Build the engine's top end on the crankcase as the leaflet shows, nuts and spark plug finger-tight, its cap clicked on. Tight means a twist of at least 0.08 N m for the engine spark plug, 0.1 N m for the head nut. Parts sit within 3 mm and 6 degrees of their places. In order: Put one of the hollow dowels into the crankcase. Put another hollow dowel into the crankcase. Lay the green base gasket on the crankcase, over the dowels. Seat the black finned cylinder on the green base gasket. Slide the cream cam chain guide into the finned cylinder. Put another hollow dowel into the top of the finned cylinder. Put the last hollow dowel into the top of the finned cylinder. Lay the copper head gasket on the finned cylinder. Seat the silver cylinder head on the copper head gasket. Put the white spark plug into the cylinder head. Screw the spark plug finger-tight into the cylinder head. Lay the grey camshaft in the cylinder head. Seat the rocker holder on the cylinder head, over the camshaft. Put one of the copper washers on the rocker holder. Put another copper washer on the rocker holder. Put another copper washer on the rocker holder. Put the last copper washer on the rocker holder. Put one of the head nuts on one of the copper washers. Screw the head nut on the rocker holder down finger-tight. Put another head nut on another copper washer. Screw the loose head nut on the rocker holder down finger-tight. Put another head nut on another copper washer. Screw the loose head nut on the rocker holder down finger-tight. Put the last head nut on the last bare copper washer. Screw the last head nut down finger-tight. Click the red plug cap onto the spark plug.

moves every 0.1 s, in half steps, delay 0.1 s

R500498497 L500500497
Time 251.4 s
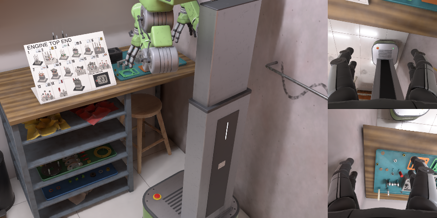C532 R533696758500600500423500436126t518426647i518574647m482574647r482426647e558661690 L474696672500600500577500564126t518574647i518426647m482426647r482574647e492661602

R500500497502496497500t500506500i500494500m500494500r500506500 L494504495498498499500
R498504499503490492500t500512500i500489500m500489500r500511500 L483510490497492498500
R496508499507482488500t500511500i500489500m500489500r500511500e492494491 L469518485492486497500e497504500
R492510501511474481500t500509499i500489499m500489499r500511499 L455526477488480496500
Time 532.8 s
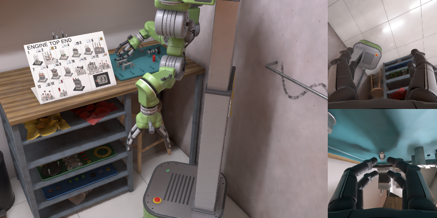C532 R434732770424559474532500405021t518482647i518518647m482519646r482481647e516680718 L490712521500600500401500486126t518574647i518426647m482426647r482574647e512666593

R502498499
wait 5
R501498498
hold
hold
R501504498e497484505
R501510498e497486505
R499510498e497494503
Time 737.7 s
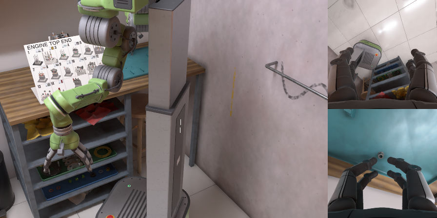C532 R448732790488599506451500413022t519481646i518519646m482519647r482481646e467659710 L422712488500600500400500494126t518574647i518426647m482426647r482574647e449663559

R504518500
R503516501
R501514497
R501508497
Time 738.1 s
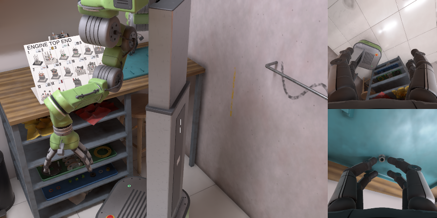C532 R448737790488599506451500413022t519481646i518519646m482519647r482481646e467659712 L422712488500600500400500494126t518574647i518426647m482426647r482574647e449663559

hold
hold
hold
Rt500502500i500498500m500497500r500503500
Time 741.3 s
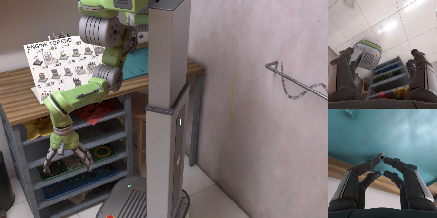C532 R448733790488599506451500413013t519485646i518514646m482513646r482486646e468659711 L422712488500600500400500494126t518574647i518426647m482426647r482574647e450662559

Rt500498500
hold
Rm500501500
hold
R501496497
R501492497
R501492497
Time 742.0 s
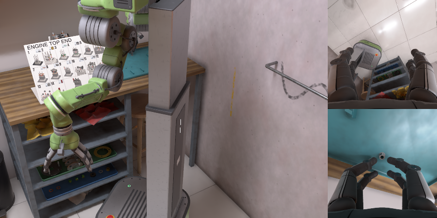C532 R448733790488599506451500413022t519481647i518519647m482519647r482481647e468659711 L422712488500600500400500494126t518574647i518426647m482426647r482574647e450662559

hold
R501496497
hold
hold
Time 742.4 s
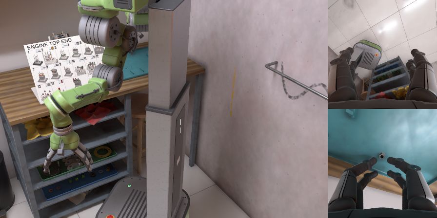C532 R448732790488599506451500413022t519481647i518519647m482519647r482481647e468659711 L422712488500600500400500494126t518574647i518426647m482426647r482574647e450662559

hold
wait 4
R501508497
R501518497
R501520497
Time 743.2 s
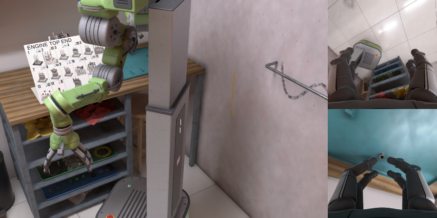C532 R448733790488599506451500413022t519481647i518519647m482519647r482481647e468659711 L422712488500600500400500494126t518574647i518426647m482426647r482574647e450662559

R502516499
R501512497
R501508497
R501504497
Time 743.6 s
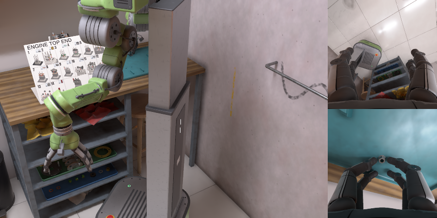C532 R448737790488599506451500413022t519481647i518519647m482519647r482481647e468659711 L422712489500600500400500494126t518574647i518426647m482426647r482574647e450662559

R501502497
hold
hold
Rt500505500i500495500m500495500r500505500
hold
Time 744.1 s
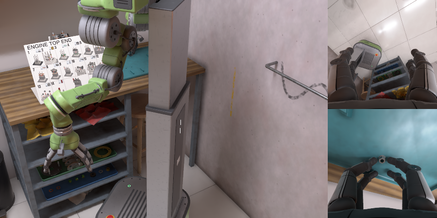C532 R448737790488599506451500413022t519481647i518519646m482519647r482481647e467659712 L422712488500600500400500494126t518574647i518426647m482426647r482574647e450662559

Rt500505500m500495500
Rt500505500i500495500m500495500r500505500
Rt500505500i500495500m500495500r500505500
Rt500505500m500495500r500505500
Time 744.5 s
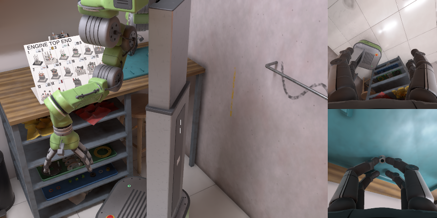C532 R448737790488599507451500413013t519486647i518515646m482514647r482485647e467659712 L422712488500600500400500494126t518574647i518426647m482426647r482574647e450662559

R500498496t500499500i500501500m500494500r500505500
R500492496m500494500r500505500
R501484497t500499499i500500499m500495500r500505500
R502474499t500505498i500495498m500497498r500503498
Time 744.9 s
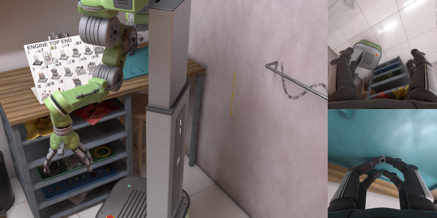C532 R448737790488599506451500413012t519487647i518515647m482508647r482492647e468659711 L422712488500600500400500494126t518574647i518426647m482426647r482574647e450662559

R501478497t500510496i500487495m500490494r500510494
R501486497t500514494i500480492m500483490r500516491
R501494497t500514494i500479491m500482490r500518491
hold
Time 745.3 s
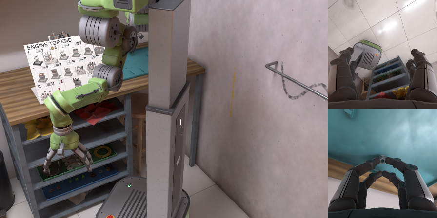C532 R448733790488599507451500413008t519489646i518513646m482505646r482494645e468659711 L422712488500600500400500494126t518574647i518426647m482426647r482574647e450662559

Rt500514494
hold
R500496496
R502486488
R503474481498500501500
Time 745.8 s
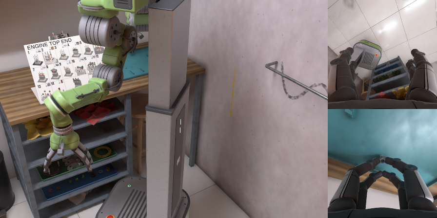C532 R448733790488599506451500413008t519489646i518512646m482505645r482494645e468659711 L422712489500600500400500494126t518574647i518426647m482426647r482574647e450662559

R507460469e507522474
R510446460498500501500
R514432447
R514420438
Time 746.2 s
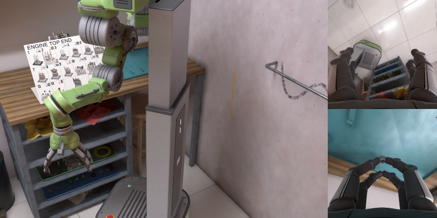C532 R449726785488599506451499413008t519489646i518512646m482505645r482494645e469664704 L422712488500600500400500494126t518574647i518426647m482426647r482574647e450662559

R515412430
R516408425496500501500
R514412428
R512420433497500499500
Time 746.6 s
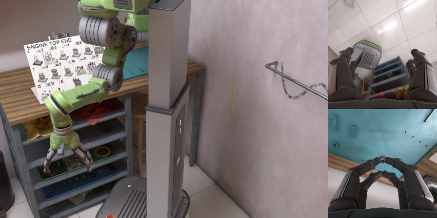C532 R452708771487599507451500413008t519489646i518512646m482505645r482494645e471665693 L422712488500600500400500494126t518574647i518426647m482426647r482574647e450662559

R511432442
R510444453
R506458467498500501500
R506472478
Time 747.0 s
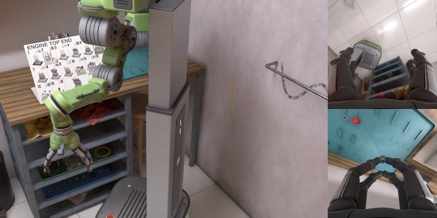C532 R455693758488599507451500413008t519489646i518512646m482505645r482494645e472660684 L422712488500600500400500494126t518574647i518426647m482426647r482574647e450662559

R504486488
Re502476488
Re501480491
hold
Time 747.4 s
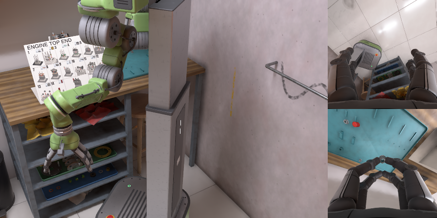C532 R455689756488599507451500413008t519489646i518512646m482505645r482494645e473657681 L422712488500600500400500494126t518574647i518426647m482426647r482574647e450662559

hold
hold
hold
R502498499
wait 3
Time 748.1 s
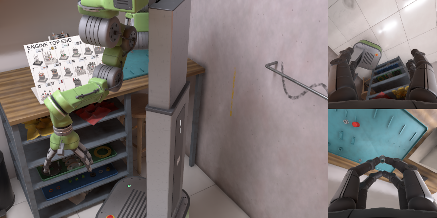C532 R455689756488599506451499413008t519489646i518512646m482505645r482494645e473656681 L422712488500600500400500494126t518574647i518426647m482426647r482574647e450662559

B500500504
B502500515
B504500531
B506500546
B507500558
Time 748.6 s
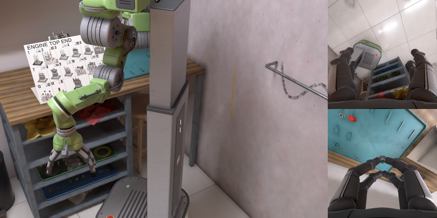C532 R448689755487599506455499411008t519489646i518512646m482505645r482494645e468656681 L426711486500600500401500490126t518574647i518426647m482426647r482574647e450662558

R498500499 B508500566
R500500498502500500500 B508500571
R502498498 B508500572
B508500568
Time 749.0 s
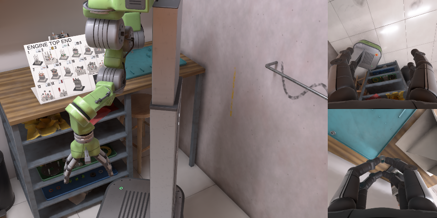C532 R415690747487599504472500404008t519489646i518512646m482505645r482494645e449656678 L443712479500600500404500471126t518574647i518426647m482426647r482574647e454662553

B507500559
B505500547
B503500533
B502500517
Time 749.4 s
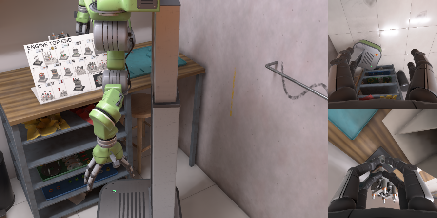C532 R386690733486599502489500401008t519489646i518512646m482505645r482494645e432656671 L461712474500600500411500455126t518574647i518426647m482426647r482574647e459662550

hold
hold
hold
hold
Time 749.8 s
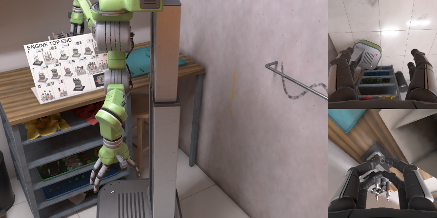C532 R381690731486599501492500400008t519489646i518512646m482505645r482494645e429656670 L464712474500600500412500452126t518574647i518426647m482426647r482574647e460662550

hold
R496492502496498506500
R490484507489494513500
R483474517485492521500
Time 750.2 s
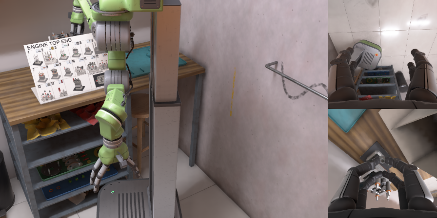C532 R381690731486599501492500400008t519489646i518512646m482505645r482494645e429656671 L464712474500600500412500452126t518574647i518426647m482426647r482574647e459662550

R476464525478488527500
R468448534472484534500
R457440541467482540500
R434456536470478534500
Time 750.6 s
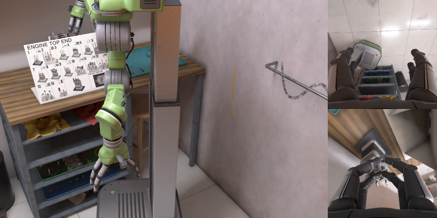C532 R375682735468593482503482402008t519489646i518512646m482505645r482494645e428647681 L464712474500600500412500452126t518574647i518426647m482426647r482574647e459662550

R409480520476470525500
R396494496497462524500
R401498474518458529500
R424486463530460538500
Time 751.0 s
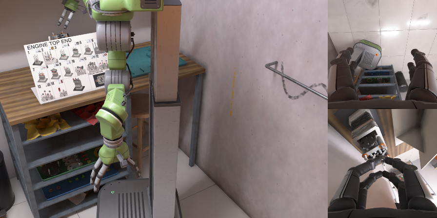C532 R357676740457580459529470409008t519489646i518512646m482505645r482494645e419637697 L464711474500600500412500452126t518574647i518426647m482426647r482574647e460662549

R448474463532462540500
R472494472533474516500
R485522483533488482500
R487530487532496462500
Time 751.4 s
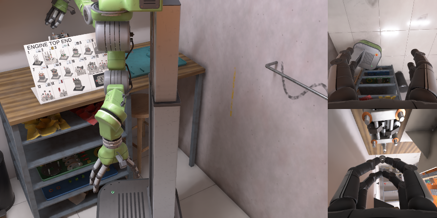C532 R345674733450579464556498417008t519489646i518512646m482505645r482494645e415644693 L464712474500600500412500452126t518574647i518426647m482426647r482574647e459662549

R487520491533500458500
R491514491528502462500
R495510492524500467500
R498506494518500475500
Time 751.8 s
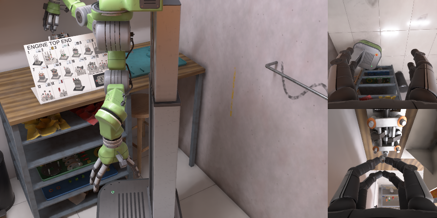C532 R343680732475595483557500418008t519489646i518512646m482505645r482494645e407644688 L464712474500600500412500452126t518574647i518426647m482426647r482574647e460662550

R500500496511500483500
hold
R502498498502500498500
hold
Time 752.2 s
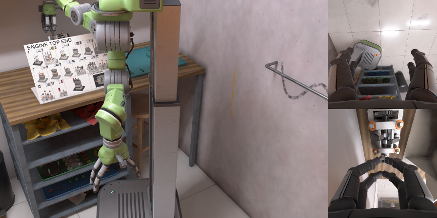C532 R342681732488599492557500418008t519489646i518512646m482505645r482494645e402642686 L464712474500600500412500452126t518574647i518426647m482426647r482574647e459662550

hold
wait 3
R504498496
hold
hold
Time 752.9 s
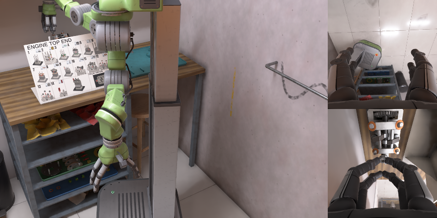C532 R342681732488599492557500418008t519489646i518512646m482505645r482494645e402642685 L464712474500600500412500452126t518574647i518426647m482426647r482574647e459662550

hold
R502498498
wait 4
R500498508
R499498518500498500500
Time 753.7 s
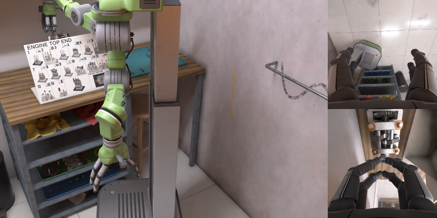C532 R343681732488599492557500418008t519489646i518512646m482505645r482494645e402642685 L464712474500600500412500452126t518574647i518426647m482426647r482574647e459662550

R499498522
R499498518
R499500512
R502502506
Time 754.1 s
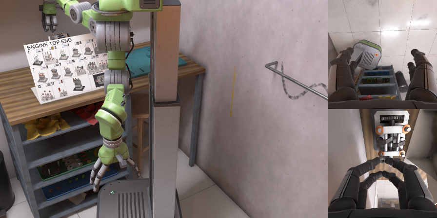C532 R342681736489599491558499418008t519489646i518512646m482505645r482494645e401641688 L464712474500600500412500452126t518574647i518426647m482426647r482574647e459662550

R502504500
R502506498
R502508498
R502508498
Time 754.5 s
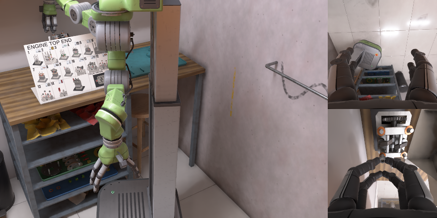C532 R342683737489599492558500418008t519489646i518512646m482505645r482494645e401641689 L464712474500600500412500452126t518574647i518426647m482426647r482574647e459662550

R502508498
R502508498
hold
hold
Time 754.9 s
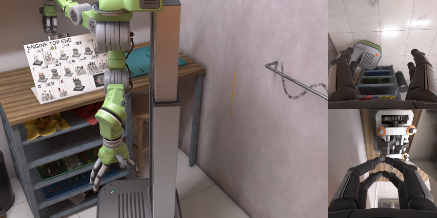C532 R342685737489599492558500418008t519489646i518512646m482505645r482494645e401643689 L464712474500600500412500452126t518574647i518426647m482426647r482574647e459662550

R502498498
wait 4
R500498504500540500500t500521489i500470483m500473483r500526484
R500498508500582500500t500528484i500461474m500464474r500535475
R499498512502600500500t500528483i500460473m500464473r500536474
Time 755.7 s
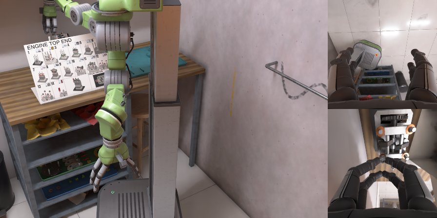C532 R341685737488599493549500413007t519489646i518513646m482505645r482495645e401643689 L464712474500600500412500452126t518574647i518426647m482426647r482574647e459662550

R503498512500600498500
R505498510500600498500
R507498510500602496500
R509498509498602498500
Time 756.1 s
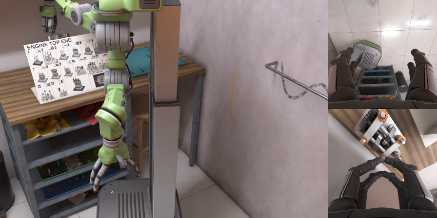C532 R341685740488599503478500402006t518490646i518512646m482504645r482495645e402642686 L464712474500600500412500452126t518574647i518426647m482426647r482574647e459662550

R511498509498600498500e496488496
R514498505500600500500e496494498
R514498503502600500500
R516498501502602500500
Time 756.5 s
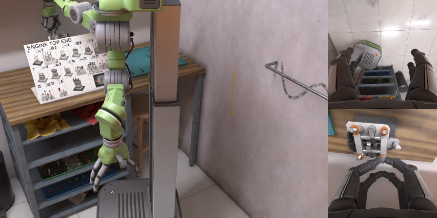C532 R343685743494599509418500443006t518490646i518512646m482504645r482495645e401640685 L464712474500600500412500452126t518574647i518426647m482426647r482574647e459662550

R516496499504602500500
R514496497504600500500e494488496
R514496493504600500500e492492500
R513496491504600500500e488492501
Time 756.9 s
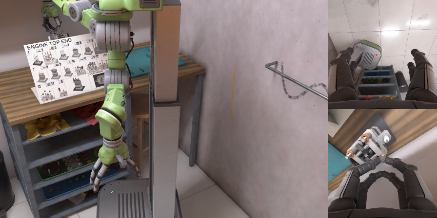C532 R346685744502599513401500514006t518490646i518512646m482504645r482495645e401637684 L464712474500600500412500452126t518574647i518426647m482426647r482574647e460662550

R513498491504600498500e486490505
R511496489504602496500e481488509
R507496486504602494500e479484513
R505496486504596492500e477480515
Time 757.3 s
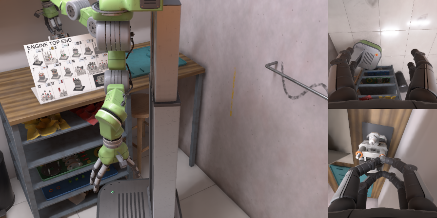C532 R349685742513599511436500577006t518490646i518512646m482504645r482495645e398635685 L464712474500600500412500452126t518574647i518426647m482426647r482574647e460662550

R503496488502590492500e477472519
R501496490502584492500e477470523
R501496490500574492500e481474521
R500496494500544496500e489484515
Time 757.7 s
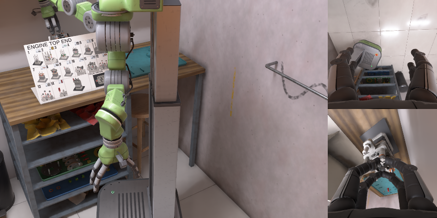C532 R350685739523597501497500600006t518490646i518512646m482504645r482495645e393630688 L464712474500600500412500452126t518574647i518426647m482426647r482574647e460662550

R502498498500516498500
hold
hold
R502498500t500522489i500468482m500472482r500528482
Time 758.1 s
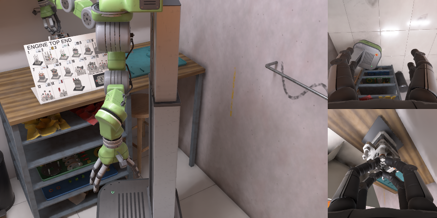C532 R349685738526597496516500599006t518490646i518512646m482504645r482495645e391627690 L464712474500600500412500452126t518574647i518426647m482426647r482574647e459662550

Rt500508497i500488495m500489495r500511495
Rt500499500i500501500m500501500r500499500
Rm500501500
Rt500499500i500502500m500501500r500499500
Rt500499499i500502499m500501499r500498499
Rt500495499i500505500m500506500r500494500
Rt500494499m500509500r500492500
Ri500503501m500509501r500492501
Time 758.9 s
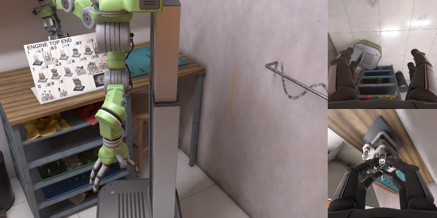C532 R349685739526597496516500599014t518485646i518515646m482508645r482491645e391627690 L464712474500600500412500452126t518574647i518426647m482426647r482574647e459662550

Rt500499501i500500501
R502498498500494502500t500501501r500497501
R504498502500454506500i500499500
R503500508499410512500t500501500
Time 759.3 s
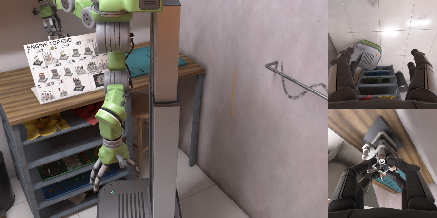C532 R349685739525597496515500599021t518481647i518518647m482516646r482484646e392628690 L464712474500600500412500452126t518574647i518426647m482426647r482574647e459662550

R503500510497388512500e526560474
R499498512497384510500m500501500
R495498512496384508500
R491500509494382504500
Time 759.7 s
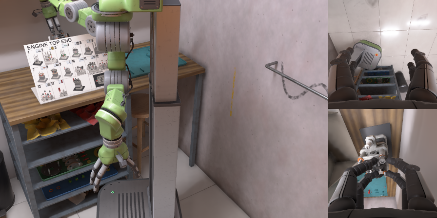C532 R349685742514598510444500583019t518482647i518517647m482517646r482483647e396640686 L464712474500600500412500452126t518574647i518426647m482426647r482574647e459662550

R490500507496382502500
R488498503500384500500
R488498499504384500500
R488496493506382500500
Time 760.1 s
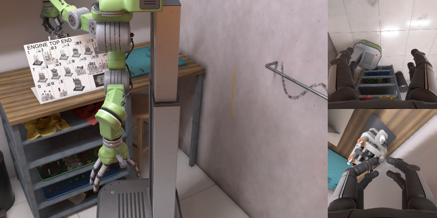C532 R346685744502599514401500513019t518482647i518517647m482517646r482483647e399648685 L464712474500600500412500452126t518574647i518426647m482426647r482574647e459662550

R489496491508384502500
R493498490510384507500
R495496488509384509500
R497496486507382510500
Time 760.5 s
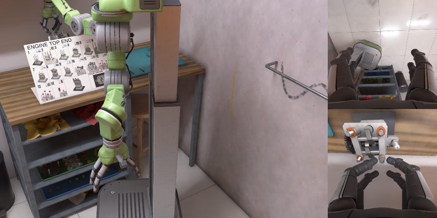C532 R343685742486598515425500433019t518482647i518517647m482517646r482483647e402655685 L464712474500600500412500452126t518574647i518426647m482426647r482574647e459662550

R499496486505384514500
R503498486501384514500
R507496488499384514500
R509496489497384514500
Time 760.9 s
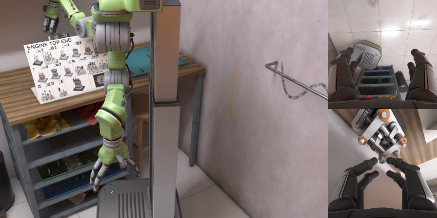C532 R341685739470596499501500400019t518482647i518517647m482517646r482483647e406658688 L464712474500600500412500452126t518574647i518426647m482426647r482574647e460662550

R509496491495384510500
R508496493496390508500
R506496494496430506500
hold
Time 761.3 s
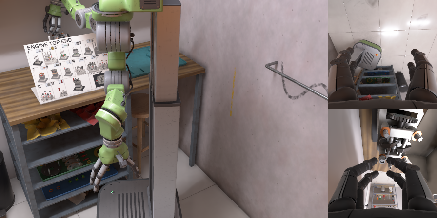C532 R343684737476593472575500434019t518482647i518517647m482517646r482483647e404648696 L464712474500600500412500452126t518574647i518426647m482426647r482574647e460662549

hold
hold
hold
Rt500503500i500497500m500498500r500503500
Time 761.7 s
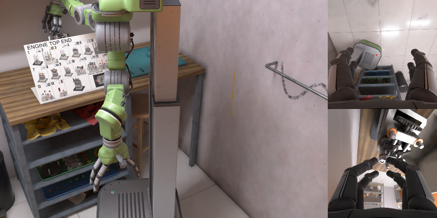C532 R343684736478592468582500443019t518482647i518517647m482517646r482483647e403646698 L464712474500600500412500452126t518574647i518426647m482426647r482574647e459662549

Rt500505500i500495500m500496500r500505500
Rt500505500i500495500
Rt500505500i500495500m500496500r500505500
Rt500505500i500499500m500496500r500505500
